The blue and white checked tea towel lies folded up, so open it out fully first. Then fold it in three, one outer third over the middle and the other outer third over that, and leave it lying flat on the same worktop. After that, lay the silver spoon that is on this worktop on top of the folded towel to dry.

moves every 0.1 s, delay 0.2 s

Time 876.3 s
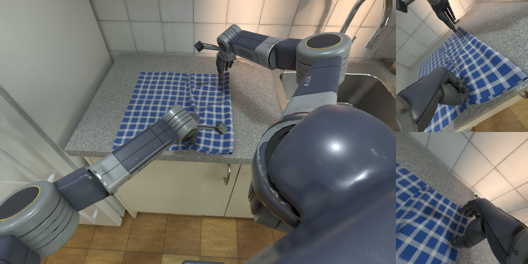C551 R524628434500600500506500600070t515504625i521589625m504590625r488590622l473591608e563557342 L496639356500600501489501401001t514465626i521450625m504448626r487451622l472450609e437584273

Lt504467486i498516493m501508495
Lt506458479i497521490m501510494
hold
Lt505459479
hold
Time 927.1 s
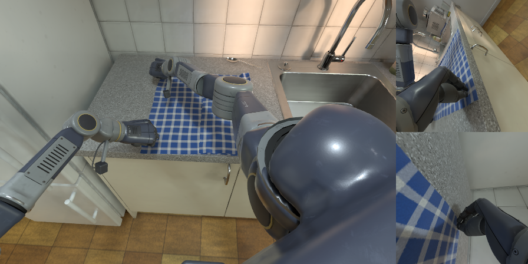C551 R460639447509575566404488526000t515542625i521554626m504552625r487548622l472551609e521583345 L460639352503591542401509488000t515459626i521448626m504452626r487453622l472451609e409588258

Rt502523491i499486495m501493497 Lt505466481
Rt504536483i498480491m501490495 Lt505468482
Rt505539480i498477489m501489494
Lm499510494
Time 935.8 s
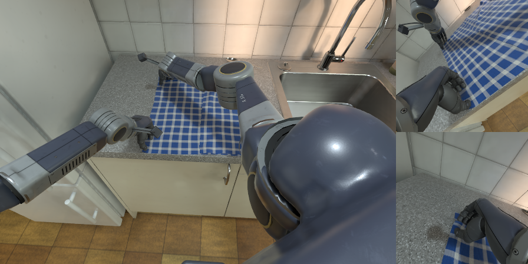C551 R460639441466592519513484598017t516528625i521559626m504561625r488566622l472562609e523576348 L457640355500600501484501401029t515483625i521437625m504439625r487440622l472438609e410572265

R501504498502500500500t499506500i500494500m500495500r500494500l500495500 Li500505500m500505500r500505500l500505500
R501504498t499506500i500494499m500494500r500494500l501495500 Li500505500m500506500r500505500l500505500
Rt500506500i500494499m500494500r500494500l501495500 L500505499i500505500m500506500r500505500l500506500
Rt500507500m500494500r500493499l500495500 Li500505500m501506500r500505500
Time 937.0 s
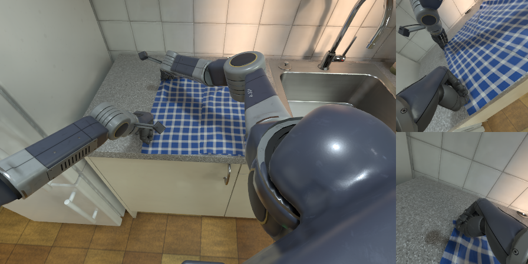C551 R463634440467592523513481597000t515539625i521550626m504549625r488548622l472549609e530570348 L460635355500600502484502401000t515467623i519457623m504456624r487453622l472451609e411569265

L503498499t501497501i501493502m499492501r500496500l500497500
Lt501493500i500494502m500494501
R500501499t501519493m501494497 Lt501492500
hold
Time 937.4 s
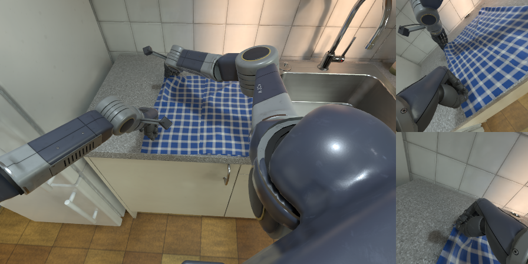C551 R467630440467592522512481597000t516540625i522551626m503549626r488547622l472549609e535567349 L464631355500600502484502401000t514465625i521455624m504454625r487453622l472450609e412567267

Lt501494498i500501500m500501500
Lt501496498i500500499
Li500501499
Lt501496498i500502499
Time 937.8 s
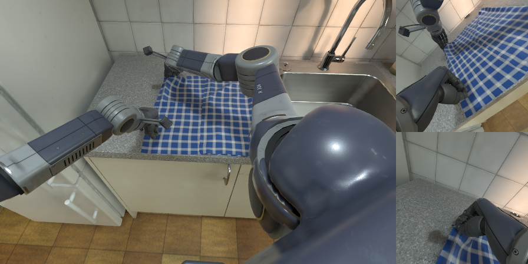C551 R467630440467592522512481597000t516540625i523550626m503549626r488547622l472549609e535568349 L464631355500600502484502401000t515461625i521450625m504449625r487449622l472448609e412567267

L499501499t501497499i500501500m500499500r500499500l500499500
R499500498 L498502499t500507500i500492501m499490501r500491501l499491501
R499501497 L496503499501499500500t500521502i501477502m500478502r500480501l498478502
R498501496 L496504499t500528501i500468501m500470500r500471500l501475501
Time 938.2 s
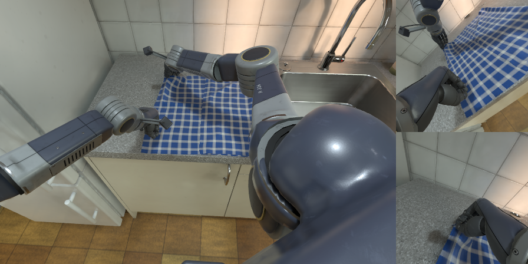C551 R467630440467592522512481597000t516540625i523551626m503549626r488547622l472549609e535568349 L464631355500600502484502401000t515460624i521449625m504450625r487449622l472448609e412567267

L496504498i500478499l501480499
R499500497 L496504498500499500500t500512499i499488498
R499501497 L496504499r500495499l501493498
R499501497 L496504499
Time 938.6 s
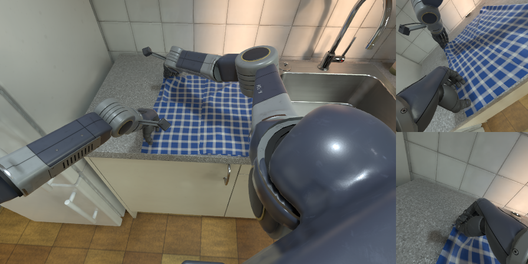C551 R466631439466592522512481597000t516540625i523550626m503549626r488547622l472549609e535568349 L463632355500600502485502401041t515481626i522424627m504425626r487426623l471425611e411568266

R499501497 L496503499
R499501497 L495503499t500501500l500499500
R499501497 L495504499501499500500
R499501497 L496504499
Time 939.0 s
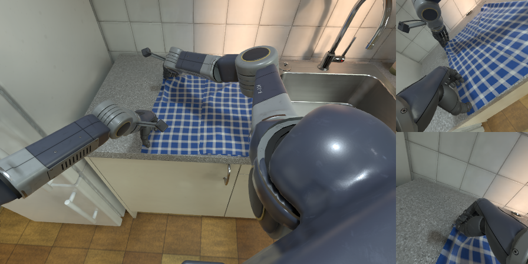C551 R466631438467592522512481597000t516540625i523550626m503549626r488547622l472549609e535568349 L461634355500600502485502401055t515488625i521417625m504418625r487417622l473416609e411568265

R498501496 L497503498500499500500
L497503498
R499501497 L497505499
R499501496 L497506499
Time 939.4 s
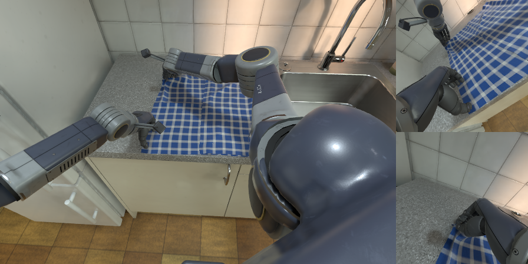C551 R465631437467592522512481597000t516540625i523550626m503549626r488547622l472549609e535568349 L459635355500600503487503401056t515489625i521417625m504418625r487417621l472415609e410569265

R498502495 L498506499
R497502495 L498507499
R497503495 L499508499
R497503494 L500508498
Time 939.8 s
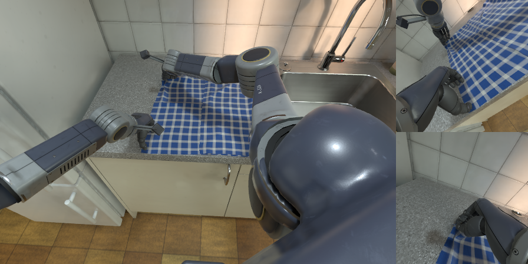C551 R465632436467592522512481597000t516540625i523550626m503549626r488547622l472549609e535568349 L458637355500600503487503401056t515489625i521417625m504418625r487417621l472415609e410571264

R498502495 L500507498
R499501497
hold
hold
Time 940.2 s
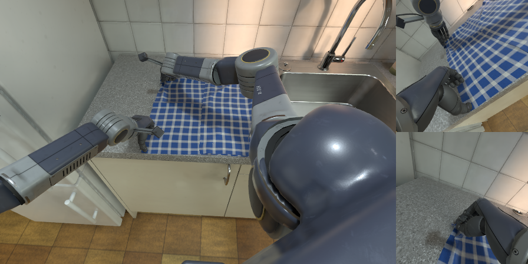C551 R463633435467591523512481597000t516540625i523550626m503549626r488547622l472549609e535569349 L457640355500600503487503401056t515489624i521417625m504418625r487417621l472415609e410572264

L500504499
hold
Lt501500500
L500504498t501498500i500501500m500502500r500502500l500502500
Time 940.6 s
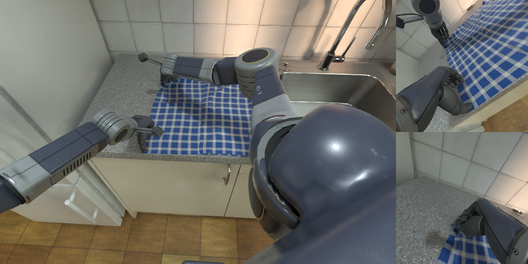C551 R463633434467592522512481597000t516540625i523550626m503549626r488547622l472549609e535569349 L457640355500600502487502401056t515489624i521417625m504418625r487417621l472415609e410572265

Lt500490500i500510500m500510500r500510500l500510500
Lt500488500i500512500m500512500r500512500l500512500
Li500512500m500512500r500512500l500512500
Lt501489500i500506500m500506500r500505500l500505500
Lt501499500m500501500r500506500l500506500
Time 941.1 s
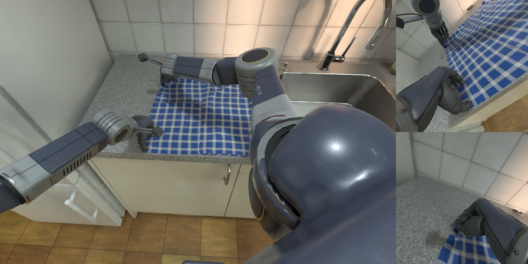C551 R463633435467592522512481597000t516540625i523550626m503549626r488547622l472549609e535569349 L457640355500600502487502401044t514484624i521425626m504426626r487425622l472424609e410572265

Lt502485497i500509498m500505499r500507500l500506500
Lt503473492i500516496m500509497r500507500l500507500
Lt503473492i500515496m500509497r500505500
Lt501486496m500507499r500505500l500505500
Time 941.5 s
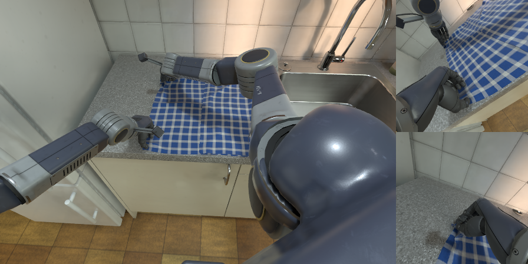C551 R463633435467592522512481597000t516540625i523550626m503549626r488547622l472549609e535569349 L457640355500600502487502401023t515473623i521435625m504434625r487435622l472433609e410572265

Lt499500501i500502500r500505500l500505500
Lt499504502i500501501m500502501r500505500
Lt499506503i500500501r500504500l500504500
Lt499506502m500501501r500504500l500503500
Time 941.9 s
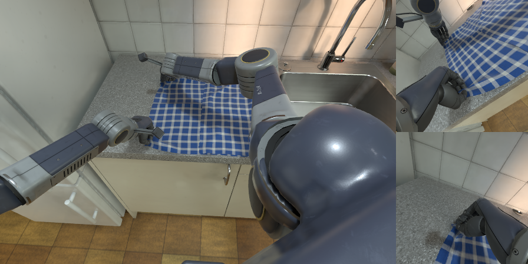C551 R463633434467592522512481597000t516540625i523550626m503549626r488547622l472549609e535569349 L457641355500600503487503401001t517458620i521443623m504441624r487442622l472440609e410573264

Lt499505502i500499501l500503500
Lt499505501
Lt500504501r500501500l501502500
Lt500502501i500500501m500501501r500501500
Lt501491498i500505499m500504500
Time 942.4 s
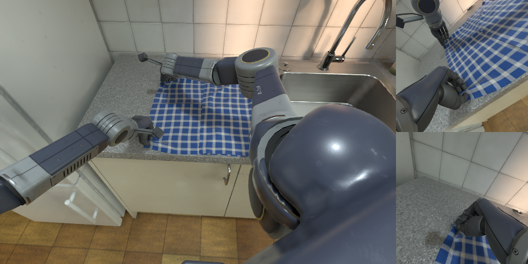C551 R463633434467592522512481597000t516540625i523550626m503549626r488547622l472549609e535569349 L457640355500600503487503401007t515465623i521444624m504442624r487446622l472444609e410573264

Lt502479493i499511496m500507498r500501500l500501500
Lt504470486i499516493m500510496r500502500l500502500
Li499515493r500503500
Lt503474487i499516493m501507497l500503500
Lt503474487i498517493r500502500
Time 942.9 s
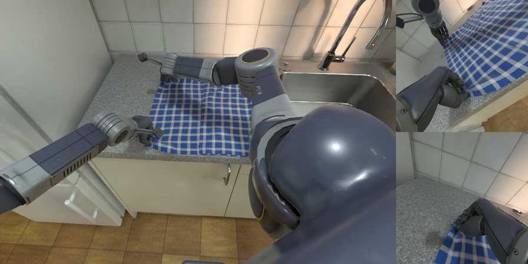C551 R463633434467592522512481597000t516540625i523550626m503549626r488547622l472549609e535569349 L457640355500600503487503401000t516460622i521446624m504447624r487447622l473446609e410573264

R501499500 L502498499m501507497r500502500l500502500
R502497501 L504493498t503475487m500508497r500502500l500502500e501493503
R504496502 L507487498t503474487i491514494m500509497r500502500l500502500e500489502
R507495503 L510483498
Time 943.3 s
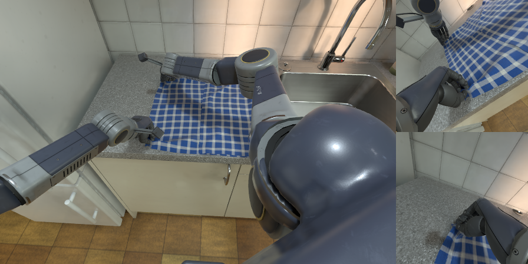C551 R463633435467592522512481597000t516540625i523550626m503549626r488547622l472549609e535569349 L457640355500600503487503401000t516457622i528449624m505448624r487450622l472449609e410572264

R508494503 L514483498i494517492m501509496r500501500
R507495502 L516484498i501521491
R504497500e502496500 L511490499t508474487m502511495
Re500496500
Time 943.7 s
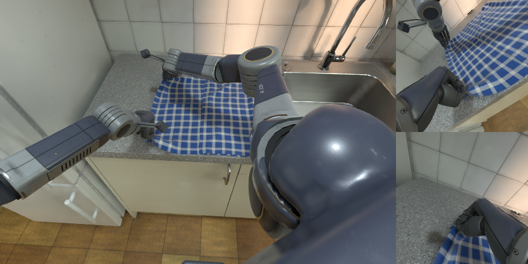C551 R466631436467592522513481597000t516540625i523550626m503549626r488547622l472549609e537567349 L462633355500600503487503401000t511456621i518446625m503448625r487452622l472451609e411568266

Lt506473486
Lm500512494
L500500498
hold
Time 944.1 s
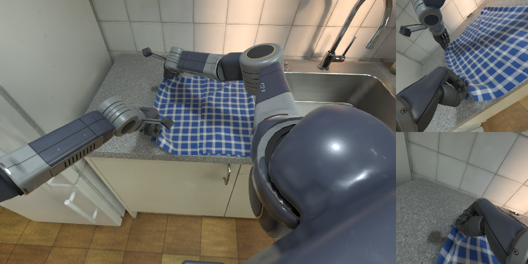C551 R467630437466592522512481597000t516540625i523550626m503549626r488547622l472549609e537566349 L464631355500600503487503401000t514457622i522447626m505447626r487453622l472451609e412566267

R502499499500502502500 L502498499503501502500t506472485i497521490
R506495499501505506500 L507495498507503507500
R510492498502508510500 L511492497511505511500
R512491498503510511500 L513491496513506512500t506472485e502490502
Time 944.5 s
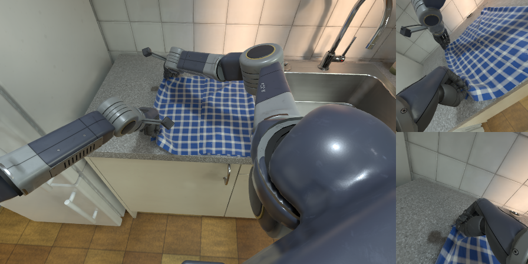C551 R467630437466591523514481597000t516540625i523550626m503549626r488547622l472549609e538566349 L465630355499600504486504401000t514457622i522447626m502449626r487453622l472451609e412566266

R512492498503510511500 L512491496513506512500e504492503
R511492499502509511500 L511491497513506512500e505495503
R511492499502509511500 L511492497513507512500
R511492498503510511500 L512493496512507512500
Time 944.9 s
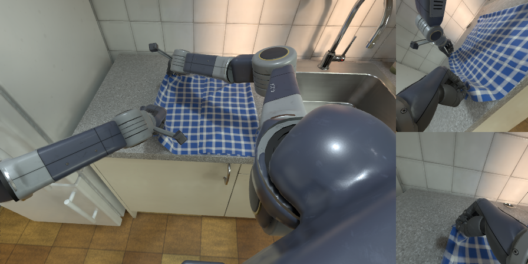C551 R471625437456584531530481594000t516540625i522550626m503549626r488547622l472549609e545567348 L469625355483596523476518405000t513457622i521447626m502449626r487453622l472451609e413562268

R511492498503510511500 L512493497512506513500
R511492499502509512500 L512492497513506513500
R511492499502509512500e511508496 L512493497513507512500e507500504
R512492498502509511500 L513492497512508512500e507498504
